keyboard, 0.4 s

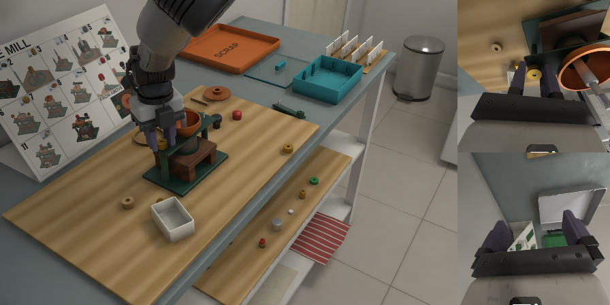R -496 300 600, 0 100 0, 85 0 -53, 94. L -143 541 761, -1 100 1, 85 0 52, 28. Base. Camera 1526, 0 60 80, 100 0 0

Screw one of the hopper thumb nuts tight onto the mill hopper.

L> r2 q19
